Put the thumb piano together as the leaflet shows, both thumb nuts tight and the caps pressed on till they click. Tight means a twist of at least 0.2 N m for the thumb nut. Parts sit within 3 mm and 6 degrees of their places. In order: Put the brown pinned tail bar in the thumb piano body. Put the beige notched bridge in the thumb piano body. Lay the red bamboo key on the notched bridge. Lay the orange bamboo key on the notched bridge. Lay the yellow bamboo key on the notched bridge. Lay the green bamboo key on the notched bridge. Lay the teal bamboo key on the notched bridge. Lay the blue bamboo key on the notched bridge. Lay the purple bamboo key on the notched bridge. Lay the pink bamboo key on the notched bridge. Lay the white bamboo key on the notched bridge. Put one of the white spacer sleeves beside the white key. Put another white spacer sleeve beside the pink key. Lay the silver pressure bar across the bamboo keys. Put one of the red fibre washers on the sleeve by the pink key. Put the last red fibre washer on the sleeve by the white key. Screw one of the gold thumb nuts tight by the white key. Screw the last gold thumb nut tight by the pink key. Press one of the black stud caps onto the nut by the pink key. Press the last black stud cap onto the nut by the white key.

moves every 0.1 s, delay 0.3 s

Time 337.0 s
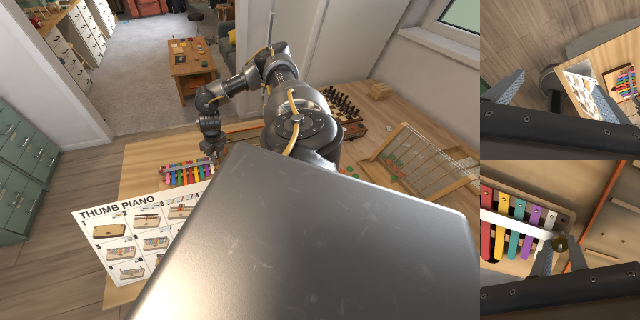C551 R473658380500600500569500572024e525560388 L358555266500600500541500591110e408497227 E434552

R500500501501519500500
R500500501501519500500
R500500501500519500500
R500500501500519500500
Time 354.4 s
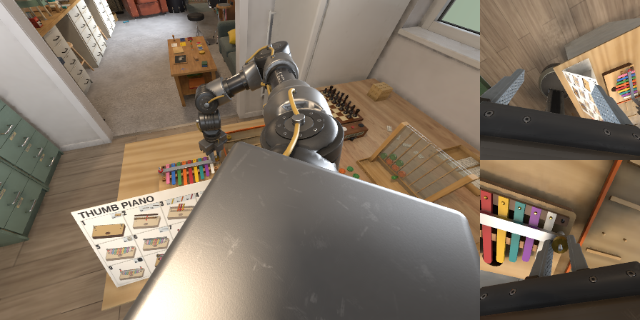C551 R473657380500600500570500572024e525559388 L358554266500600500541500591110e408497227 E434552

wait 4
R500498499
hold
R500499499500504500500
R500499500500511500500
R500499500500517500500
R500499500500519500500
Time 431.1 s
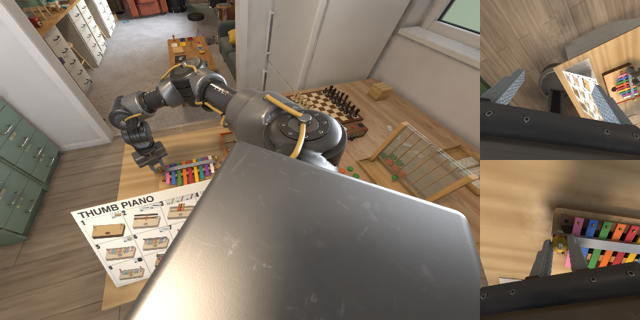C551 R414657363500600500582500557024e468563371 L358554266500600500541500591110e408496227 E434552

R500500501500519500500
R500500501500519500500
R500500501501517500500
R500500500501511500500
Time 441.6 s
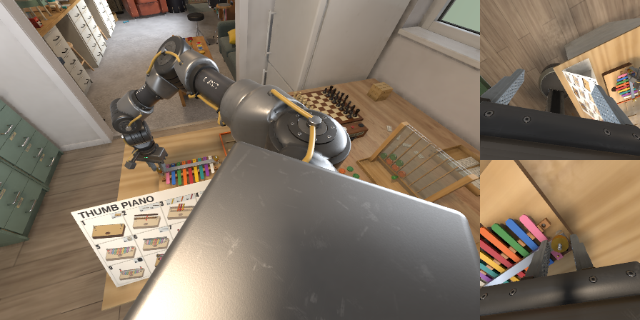C551 R414657363500600501401500515033e463551369 L358554266500600500541500591110e408497227 E434552

R500500500500500500496
R501500500500500500496
R500500500500500500496
hold
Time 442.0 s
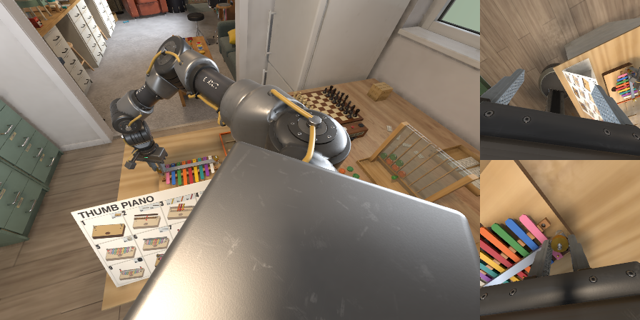C551 R414657364500600501401500515025e463551369 L358554266500600500541500591110e408497227 E434552

R500500500500500500496
R500500500500500500505
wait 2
R500500500500508500500
R500500500500516500500
R500500500500519500500
R500500500500519500500
R500500500500519500500
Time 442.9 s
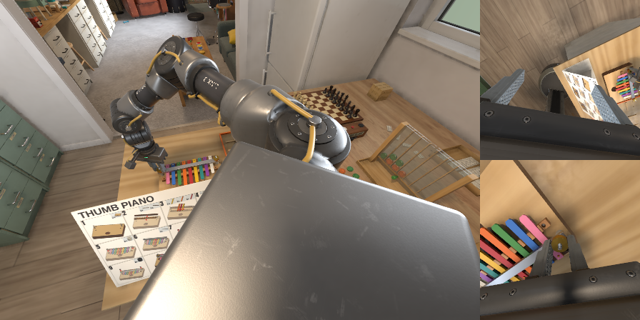C551 R414657364500600501402500519024e463551369 L358554266500600500541500591110e408497227 E434552

R500500500500519500500
R500499500500518501500
R500499500500518501500
R500500500500519500500
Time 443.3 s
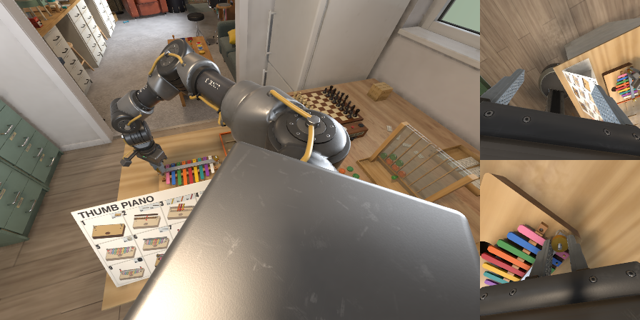C551 R414657364500600501411500545024e464553369 L358554266500600500541500591110e408497227 E434552

R500500500500519500500
R500500500500519500500
R500500500500519500500
R500500500500519500500
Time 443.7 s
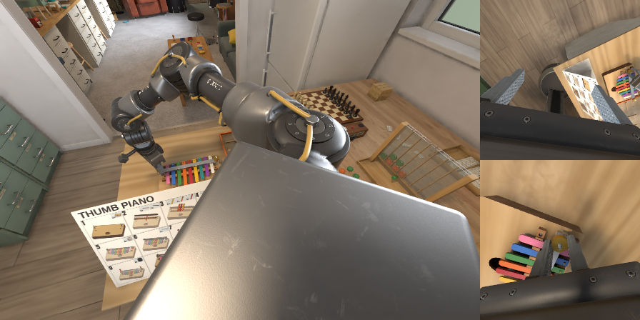C551 R414657363500600501424499565024e465555370 L358554266500600500541500591110e408497227 E434552

R500500500500519500500
R500500500500518501500
R500500500500518501500
R500500500500519500500
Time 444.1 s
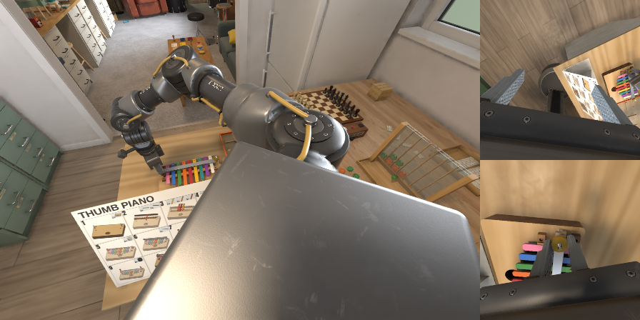C551 R414657364500600501447500585024e466556370 L358554266500600500541500591110e408497227 E434552

R500500500500519500500
R500500500500519500500
R500500500500519500500
R500499500500519500500
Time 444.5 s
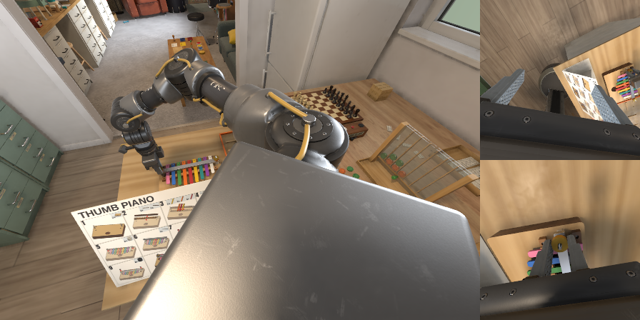C551 R414657363500600501472499596024e467558371 L358554266500600500541500591110e408497227 E434552

R500499500500518500500
R500499501500519500500
R500499501500519500500
R500499500500519500500
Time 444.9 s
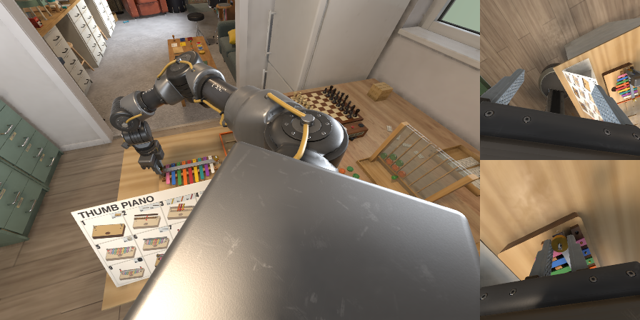C551 R414657363500600501499499600024e467560371 L358554266500600500541500591110e408497227 E434552

R500499500500518500500
R500499500500518501500
R500499500500519501500
R501499500500519500500
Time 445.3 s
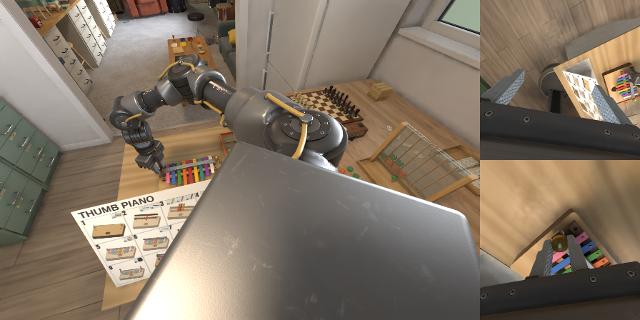C551 R414657364500600500527500596024e468561371 L358554266500600500541500591110e408497227 E434552

R501499500500519500500
R501499500500519500500
R501499499500518500500
R501499499500518500500
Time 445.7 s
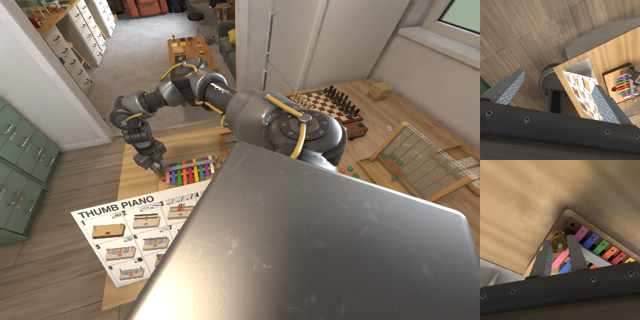C551 R414657364500600500552500586024e469563371 L358554266500600500541500591110e408497227 E434552

R500500499500518500500
R500500499500519500500e499500500
R500500499500519500500
R500500499500519500500
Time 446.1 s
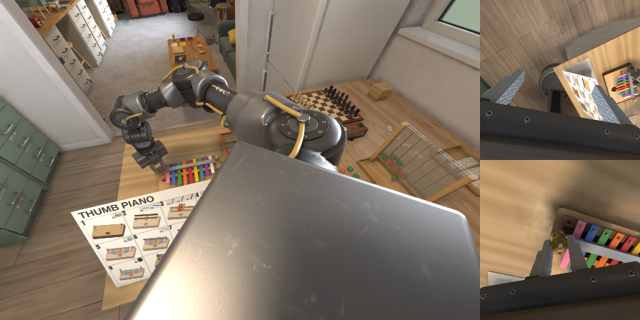C551 R414657364500600501573500568024e469564371 L358554266500600500541500591110e408497227 E434552

R500500499500518500500
R501500499500518500500
R501499499500519500500
R501499499500519500500
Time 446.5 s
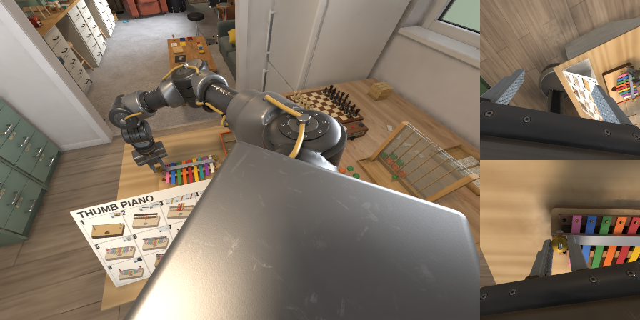C551 R414657364500600501589500546024e469564371 L358554266500600500541500591110e409496227 E434552

R501499499500517500500e500499500
R501499499500511500500e499497500
hold
hold
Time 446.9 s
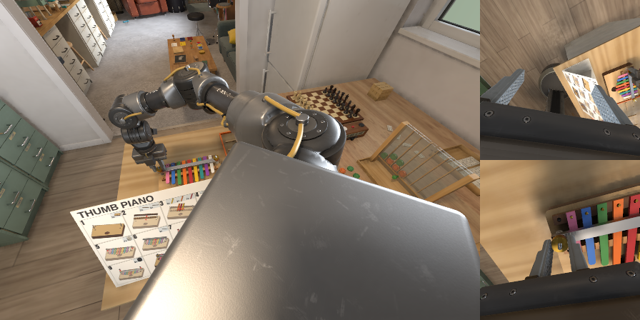C551 R414657364500600501598500520024e470566371 L358554266500600500541500591110e409496227 E434552

hold
R501499500500507500500
R500499500500515500500
R501499500500519500500e500499500
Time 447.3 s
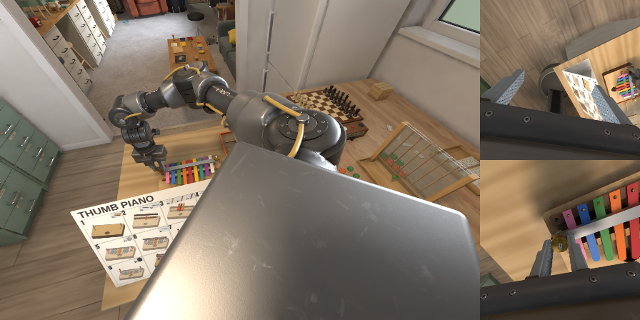C551 R414657364500600501599500510024e469565371 L358554266500600500541500591110e408496227 E434552

R501499500500519500500e499495500
R501499500500518500500
R501499500500518500500
R501499500500519500500
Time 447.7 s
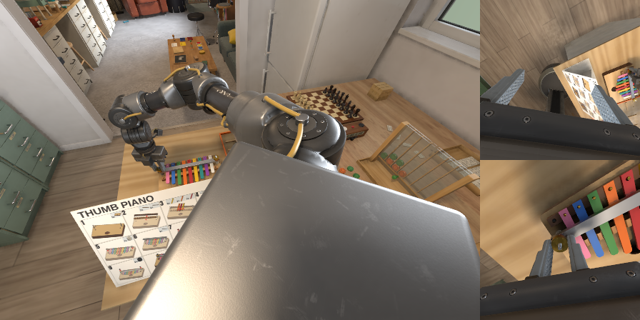C551 R414657364500600501600500493024e469566371 L358554266500600500541500591110e408496227 E434552

R501499500500519500500
R501499500500519500500e500498500
R501499499500519501500e499495501
R501499499500519500500e500497501
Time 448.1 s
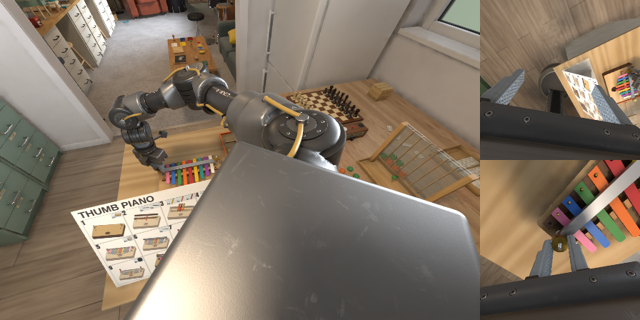C551 R414657364500600501594500466024e469566371 L358554266500600500541500591110e408497227 E434552

R501499499500519500500e501501500
R501499500500519500500e501503500
R501500500500519500500e501502500
R501499499500519500500
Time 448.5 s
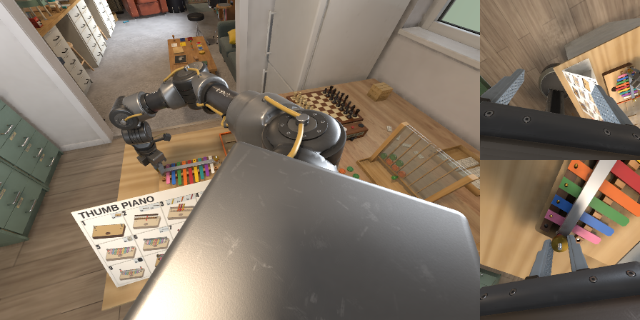C551 R414657364500600501581500442024e469565371 L358554266500600500541500591110e408497227 E434552

R501499499500518500500e500499500
R501499500500518500500e499496500
R501499500500518500500e500497500
R500499499500519500500
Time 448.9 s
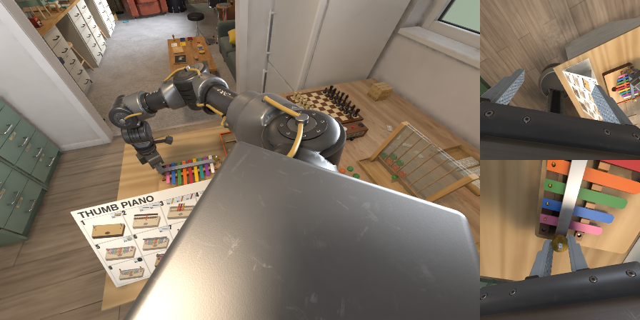C551 R414657364500600501562500422024e470566371 L358554266500600500541500591110e408496227 E434552

R500499499500519500500
R500499499500519500500
R501499499500519501500e501499502
R501499499500519501500e500495502
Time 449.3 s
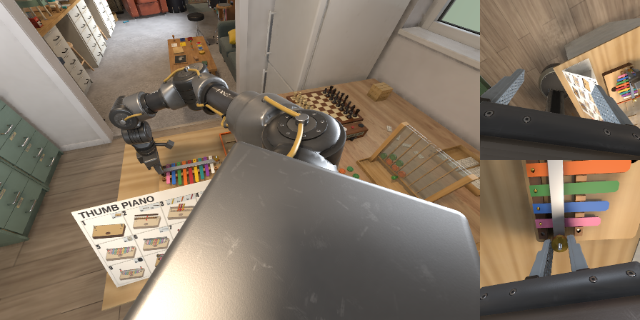C551 R414658364500600501539500408024e469566371 L358555266500600500541500591110e408497227 E434552

R501499499500518500500
R501499499500519500500
R501499499500519500500
R501499500500519500500
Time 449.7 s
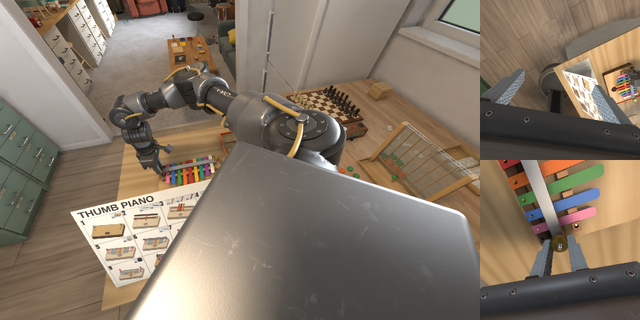C551 R414657364499600501512501401024e470566371 L358554266500600500541500591110e408497227 E434552

R500499500500518500500e499498500
R500499500500519500500e498494500
R500499499500519500500e499496500
R500499499500519500500
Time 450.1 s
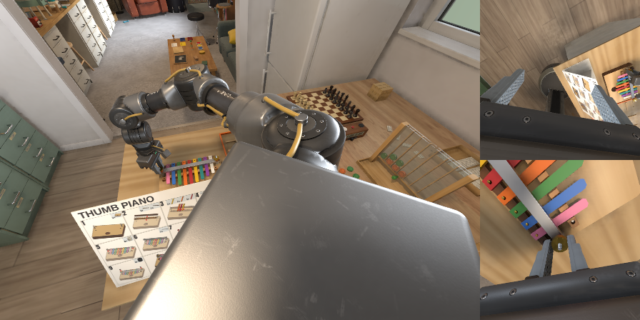C551 R414657364500600501485501401024e470567371 L358554266500600500541500591110e408497227 E434552

R501499499500518500500
R501499499500518500500
R501499500500519500500
R501499500500519500500
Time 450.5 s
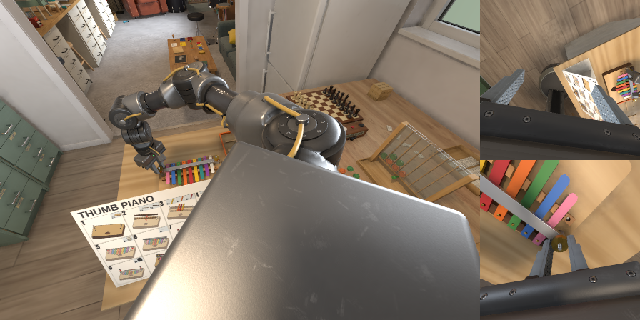C551 R414657364500600501458501409024e469566371 L358554266500600500541500591110e408497227 E434552

R501499499500519500500
R501499499500519500500
R500498499500517501500
R500498499500511501500
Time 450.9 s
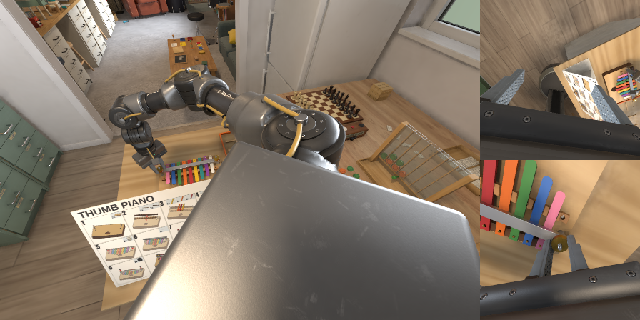C551 R414657364500600501435501424024e470567371 L358554266500600500541500591110e408496227 E434552

hold
hold
R500499499499500500515
R501499499499500500513
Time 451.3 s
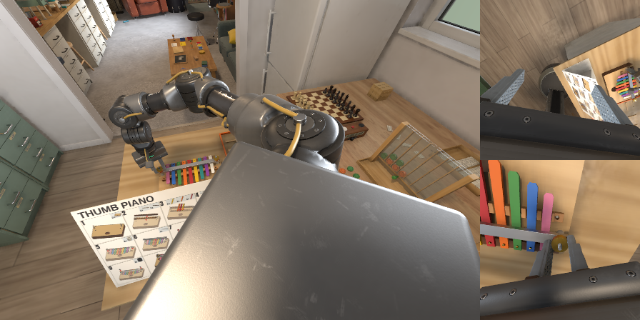C551 R414657363500600501420500440024e470569371 L358554266500600500541500591110e408496227 E434552

hold
hold
hold
R500499500
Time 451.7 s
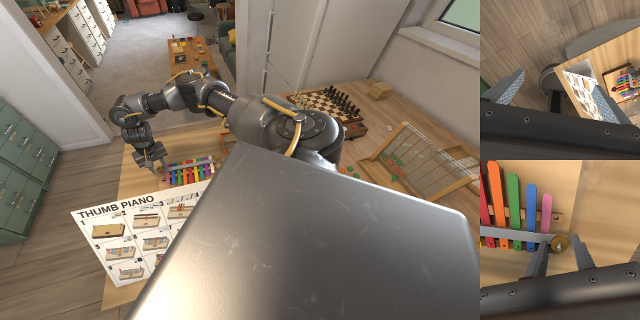C551 R414657363500600500419500441038e470569371 L358554266500600500541500591110e408497227 E434552

R500499500501499500500
R500499500501493500500
R500499500500484500500
R499499500500468500500e497492500
R500500500500453500500e496489500
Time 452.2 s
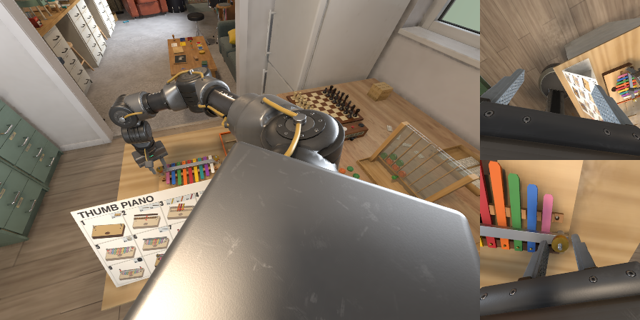C551 R414657363500600500419500441037e470569371 L358554266500600500541500591110e408497227 E434552

R500500499500446499500
R500500500500445499500
R500500500500444500500
R500500501500444500500
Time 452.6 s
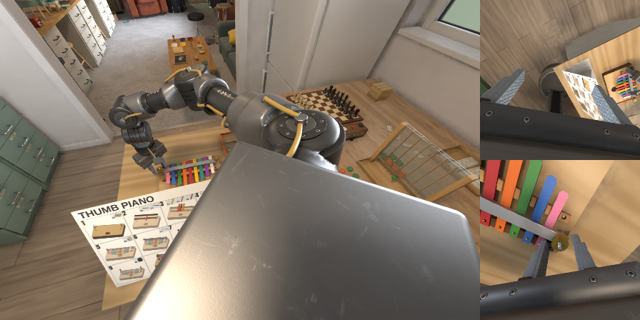C551 R414657364500600500452500412037e470566371 L358555266500600500541500591110e408497227 E434552

R501500500500445500500e495488500
R500500500500445500500
R500499500500444500500
R500499499500444500500
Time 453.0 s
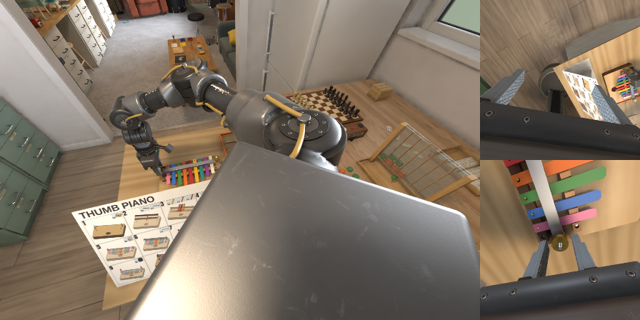C551 R414658364500600500530500405037e469563371 L358555266500600500541500591110e407497227 E434552

R500499500500444500500
R500499500500445500500
R501500500501444500500e494487498
R500500500501445500500e493485496
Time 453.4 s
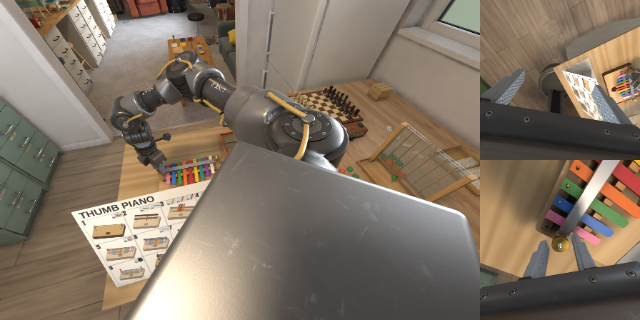C551 R414658364500600500585500447037e467559371 L358555266500600500541500591110e408497227 E434552

R500499500500444499500
R500499500500444499500e496493497
R500500499500444500500e500498500
R500500500500445500500e502501501
